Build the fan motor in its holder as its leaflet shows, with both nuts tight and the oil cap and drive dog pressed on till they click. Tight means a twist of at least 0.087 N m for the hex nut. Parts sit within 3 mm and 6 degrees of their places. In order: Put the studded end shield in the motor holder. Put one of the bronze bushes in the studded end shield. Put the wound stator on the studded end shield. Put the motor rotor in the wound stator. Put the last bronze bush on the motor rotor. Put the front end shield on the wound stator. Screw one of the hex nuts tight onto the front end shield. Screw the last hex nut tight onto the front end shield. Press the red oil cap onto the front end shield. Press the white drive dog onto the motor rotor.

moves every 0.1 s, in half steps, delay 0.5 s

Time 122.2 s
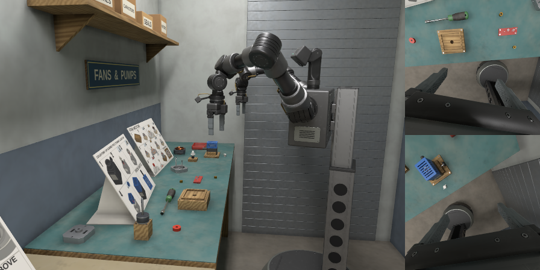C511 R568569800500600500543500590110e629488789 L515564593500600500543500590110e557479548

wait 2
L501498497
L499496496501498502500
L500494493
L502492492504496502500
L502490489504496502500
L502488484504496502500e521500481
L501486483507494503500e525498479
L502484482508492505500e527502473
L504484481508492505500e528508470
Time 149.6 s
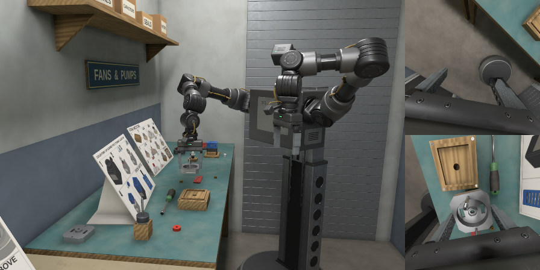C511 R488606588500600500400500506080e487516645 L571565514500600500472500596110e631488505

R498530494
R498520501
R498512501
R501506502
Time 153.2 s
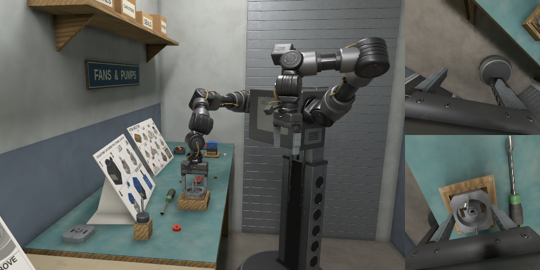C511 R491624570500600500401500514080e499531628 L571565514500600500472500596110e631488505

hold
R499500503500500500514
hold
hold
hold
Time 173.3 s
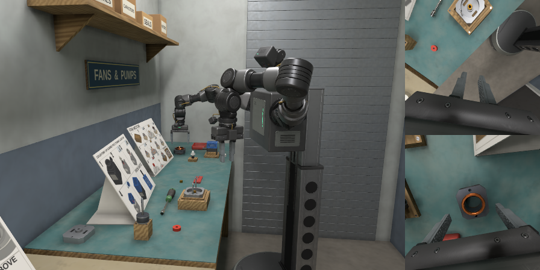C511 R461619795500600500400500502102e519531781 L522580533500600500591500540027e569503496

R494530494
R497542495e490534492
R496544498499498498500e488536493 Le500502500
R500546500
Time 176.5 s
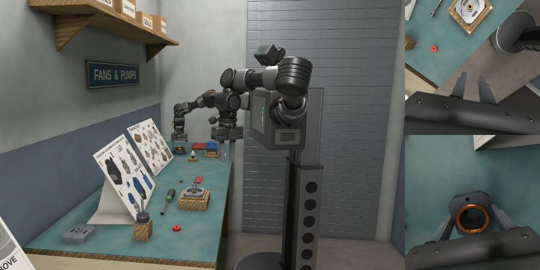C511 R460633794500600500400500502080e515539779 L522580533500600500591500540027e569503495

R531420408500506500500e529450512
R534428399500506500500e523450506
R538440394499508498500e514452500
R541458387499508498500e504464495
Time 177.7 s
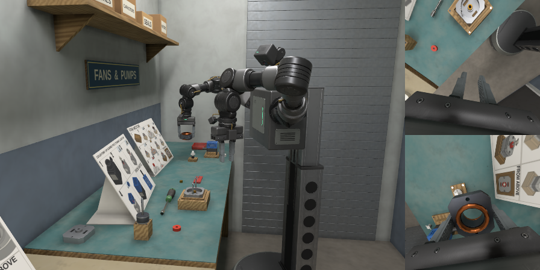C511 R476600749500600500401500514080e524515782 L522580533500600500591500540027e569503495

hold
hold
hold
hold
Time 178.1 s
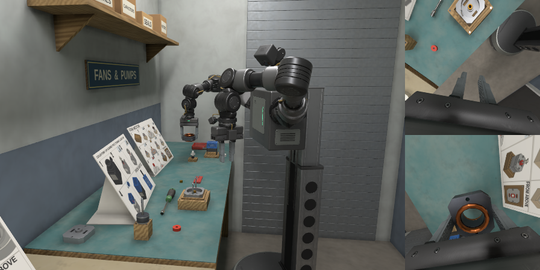C511 R480600740500600500401500516080e522514780 L521580533500600500591500540027e569502495

R501492497
R502492496 L503500498
hold
hold
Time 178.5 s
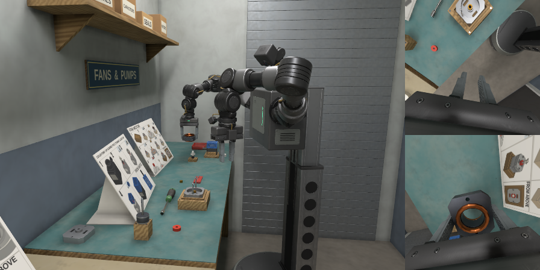C511 R480600740500600500401500516080e522514781 L522580533500600500591500540027e569503495

hold
hold
B500500504
B500500515
B499500531
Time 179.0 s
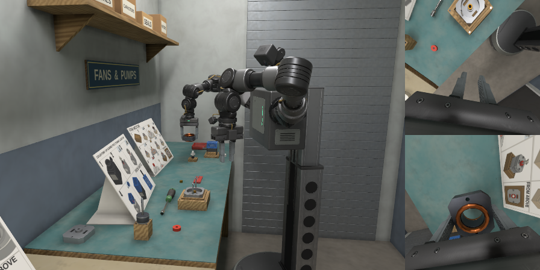C511 R480600740500600500401500516080e522514780 L522580533500600500591500540027e569503495

R499492496 L504500495 B498500546
B498500558
R501492494 B498500567
L503500498 B497500571
B497500571
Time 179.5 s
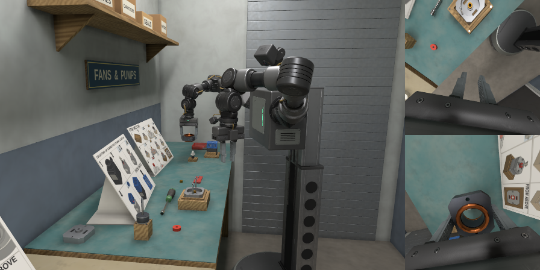C511 R477600737500600499401500513080e517514777 L525579531500600500590500543027e576503494

B497500566
R503492501 B498500559
B498500547
L500500500 B499500532
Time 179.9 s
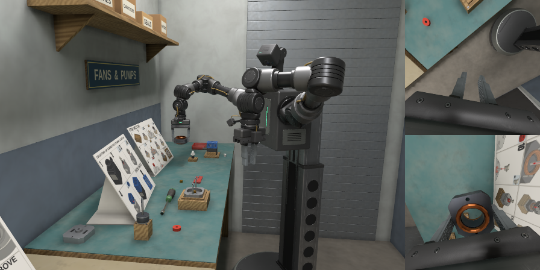C511 R462600709500600500400500493080e494514758 L551580517500600500580500560027e606503491

R502494503 L498500501 B499500516
R502494506 L497498502
hold
hold
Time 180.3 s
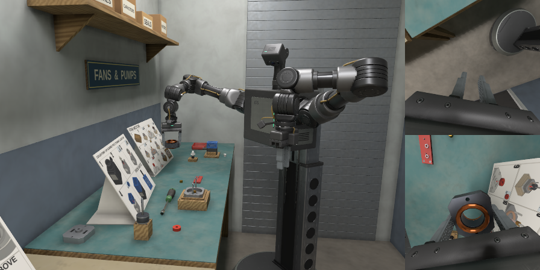C511 R454600683500600500403500475080e477514737 L576580510500600500568500573027e634503495

hold
hold
R506490484500502500500
R514490467500504500500
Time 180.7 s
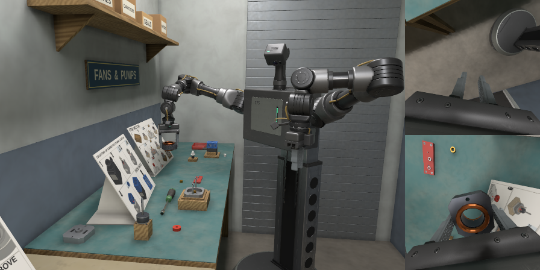C511 R454600680500600500404500472080e475514734 L579580510500600500566500575027e638503496

R523490437500506500500
R530490411500510500500
R537490388500512500500e473480403
R540492378500512500500e474480388
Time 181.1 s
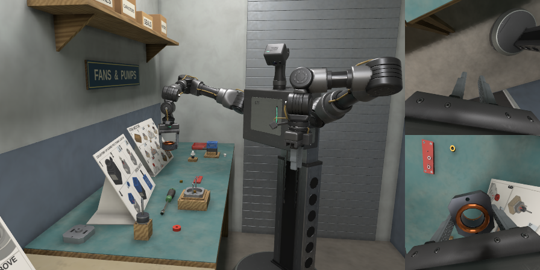C511 R454600679500600500404500473080e475514734 L579580510500600500566500575027e638503496

R541494376500512500500e479484380
R541494373498514501500e486488376
R541494373498514501500e495490375
R541492376500514500500e502494375
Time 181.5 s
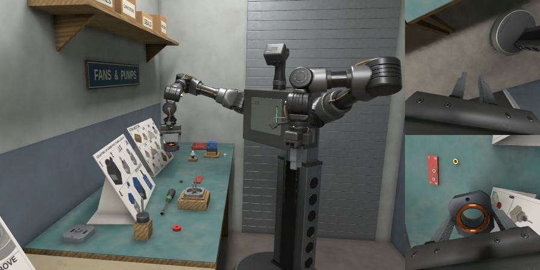C511 R459599666500600500402500479080e470511719 L579579510500600500566500575027e638503496

R542490374500514500500e511496374
R541492373500514500500e519498375
R541494373498512501500e527502377
R541494376498512501500e537504381
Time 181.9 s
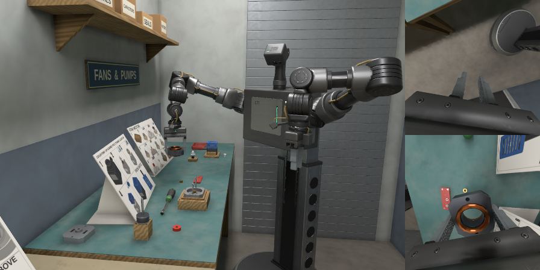C511 R467599640500600500401500488080e467509694 L579580510500600500566500575027e638503496

R543492376498514501500e548498380
R543492376498514501500e563490380
R541494383498512501500e567496387
R536498391498512501500e566510397
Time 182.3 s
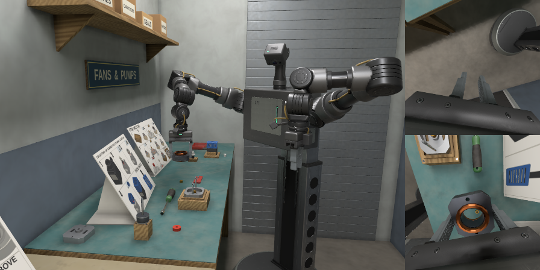C511 R476599613501600501400501498080e471509667 L579580510500600500566500575027e638502496

R528504415498510501500e553518420
R518512443498506501500e538520444
R507516474e518518469
R500518493500502500500e506516487
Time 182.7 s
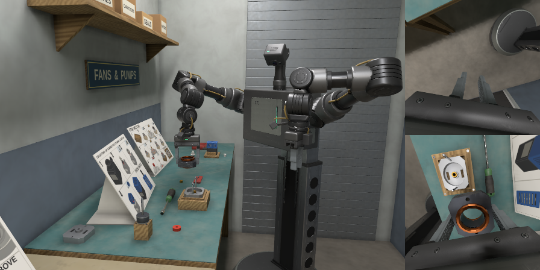C511 R485599587500600500400500508080e483510643 L579580510500600500566500575027e638503496

R498514501e499510496
R499508503e499506498
R501500502e498500501
Re500498500
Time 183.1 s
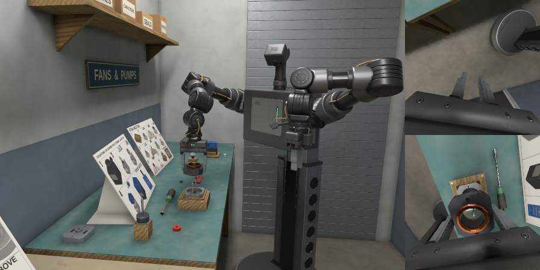C511 R491603570500600500401500514080e492514630 L579580509500600500566500575027e638503496

hold
hold
hold
hold
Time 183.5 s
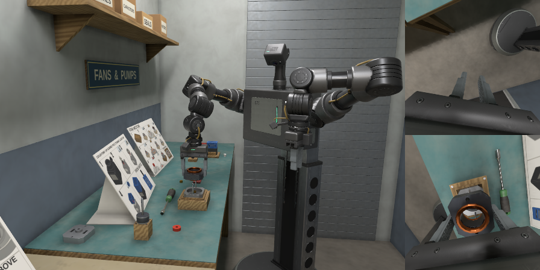C511 R491606570500600500401500515080e491516629 L579580510500600500566500575027e638503496

hold
R499492503
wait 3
R501496502
R501500502
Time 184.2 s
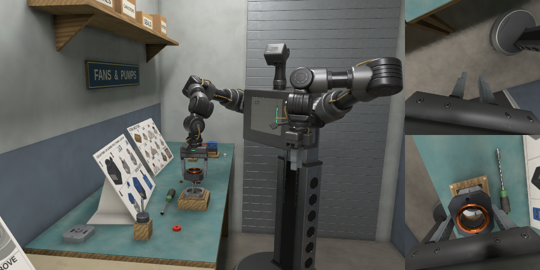C511 R491606570500600500401500515080e491516629 L579580510500600500566500575027e638503496

R501504502498498501500
R500502500
R500500500
R500498500
R503498501
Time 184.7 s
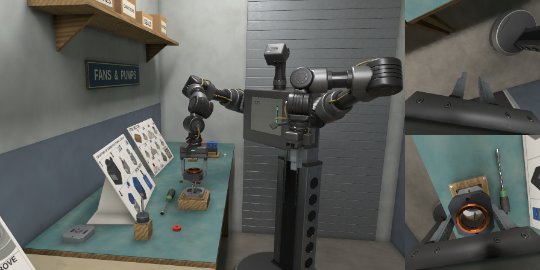C511 R491607571500600500401500515080e491517629 L579580510500600500566500575027e638503496

hold
R504496502
R502498503
hold
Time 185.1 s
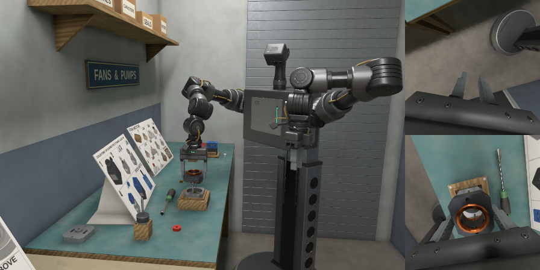C511 R490608570500600500401500514080e491518629 L579580510500600500566500575027e638503496

R501494504
R498494504
hold
R497496499
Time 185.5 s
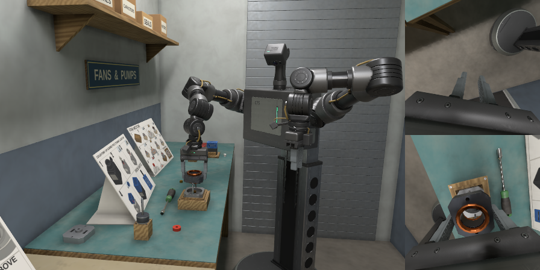C511 R491609570500600499401500514080e491518629 L579580510500600500566500575027e638503496

hold
R500498500
R502498503
hold
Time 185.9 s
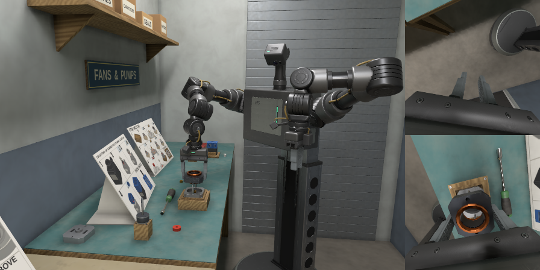C511 R491609570500600499401500514080e490518630 L579580510500600500566500575027e638503496

hold
hold
R501502502
R501514502
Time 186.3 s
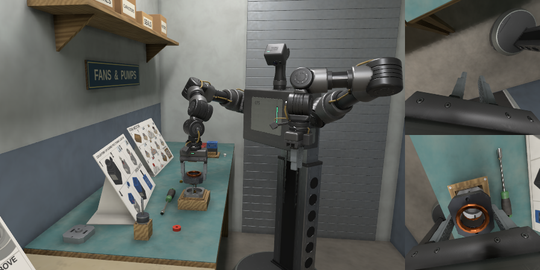C511 R491610570500600500401500514080e491519629 L579580510500600500566500575027e638503496

R501528502
R499536503
R499534503
R499528503
R499514503
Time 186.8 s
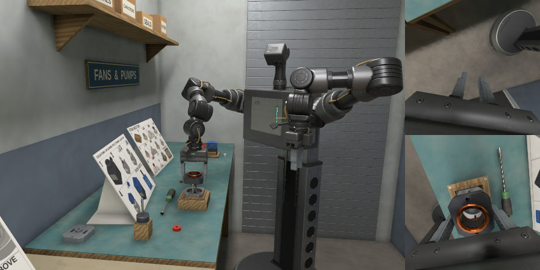C511 R491611570500600500401500514080e490520629 L579580510500600500566500575027e638503496

R499506503
hold
hold
hold
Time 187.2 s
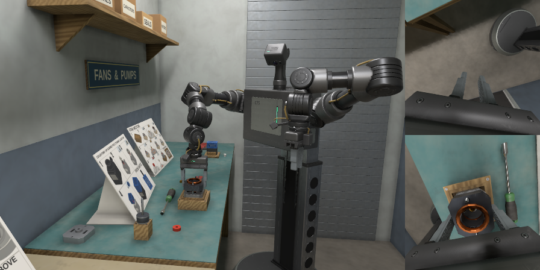C511 R491620570500600500401500514080e490526628 L579580510500600500566500575027e638503496

R499502503501500502514
hold
hold
R500502500
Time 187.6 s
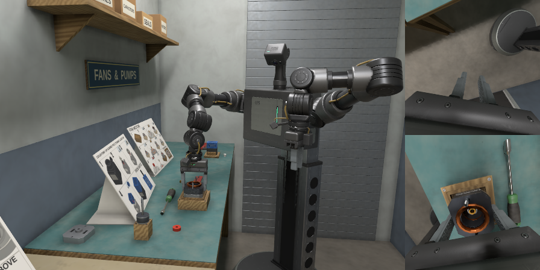C511 R491621570500600500401500514080e490527628 L579580510500600500566500575027e638503496

hold
hold
hold
hold
R500486500e503484501
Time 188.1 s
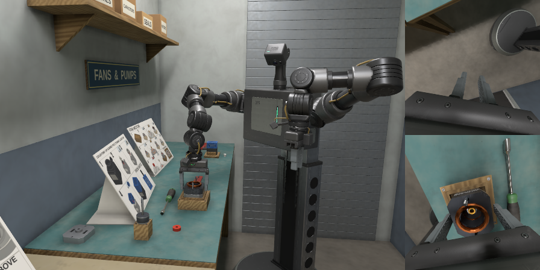C511 R491621571500600500401500514094e490527627 L579580510500600500566500575027e638503496

R500468500e502472503
R501444504e500456512
R499424513
R489414531
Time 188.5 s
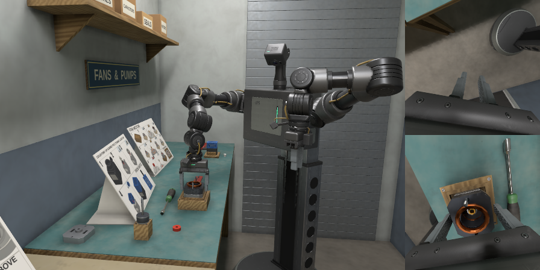C511 R491621571499600500401499514094e490527627 L579580510500600500566500575027e638503496

R481412551
R468426578
R461446602e452450598
R456466619e446462614
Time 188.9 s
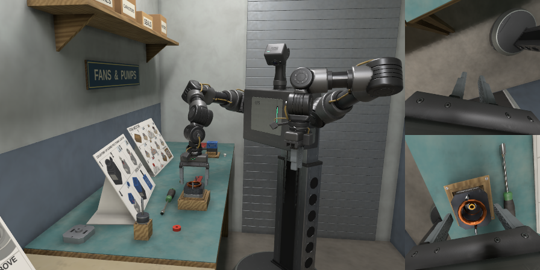C511 R490611571499600500401499514094e490519630 L579580510500600500566500575027e638503496

R452482624e451476618
R450492628e454488623
R451498630e461494623
R453500629e471496624
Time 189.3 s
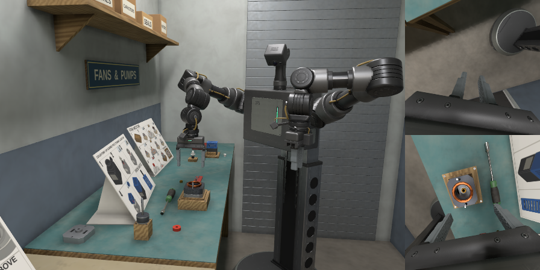C511 R483595589499600500401499514094e482507645 L579580510500600500566500575027e638503496

R453502629e480500623
R453500626e489502622
R453498629e497504624
R451500630e506508623
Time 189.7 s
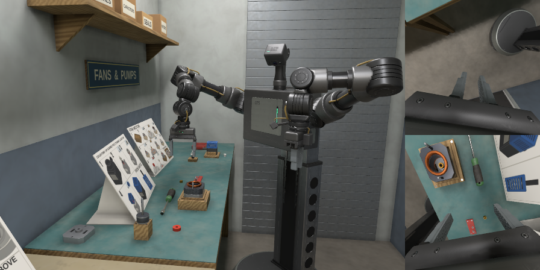C511 R473593616499600499401499514094e472503671 L579579510500600500566500575027e638503496

R452500627e511510615
R455500618e516512604
R461500604e517512589
R471500576e516510561
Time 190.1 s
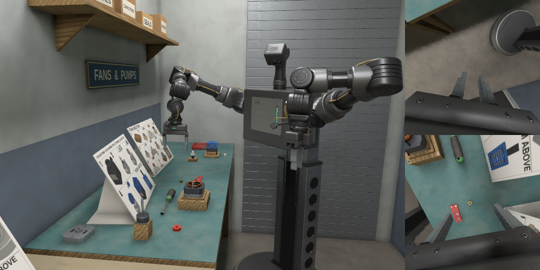C511 R463593642499600499401500514094e469504697 L579580510500600500566500575027e638503496

R481498548
R491500523
hold
hold
